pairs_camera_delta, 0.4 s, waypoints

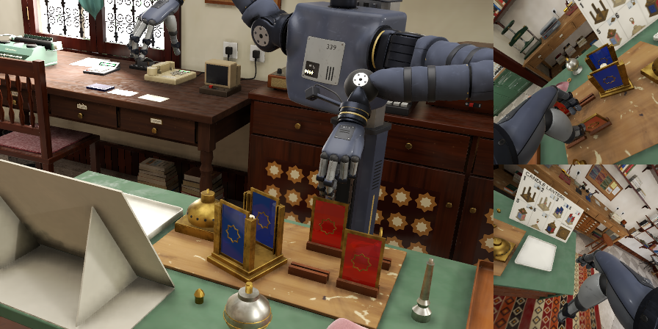R -220 -280 1434, -4 93 37, -69 24 -68, 96, tips 15 -12 123, 21 106 124, 4 106 125, -13 107 122, -28 104 102. L 173 48 1183, -5 93 37, 43 -31 85, 26, tips 15 -26 125, 24 -67 125, 7 -67 125, -9 -39 65, -21 -39 59. Base. Camera 1433, 4 -93 -37

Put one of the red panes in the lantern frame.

R: position x=+0 y=+0 z=+0 rotation rx=+0.1 ry=+0.0 rz=+0.0 | L: position x=+3 y=+1 z=+0 rotation rx=+0.2 ry=-0.3 rz=-0.3 grip=-1 thumb thumb_x=+0 thumb_y=+0 thumb_z=+0 index index_x=+0 index_y=+0 index_z=+0 middle middle_x=+0 middle_y=+0 middle_z=+0 ring ring_x=-1 ring_y=-1 ring_z=+1 little little_x=+0 little_y=+0 little_z=-1 | base forward=+0 left=+0 turn_left=+0.0
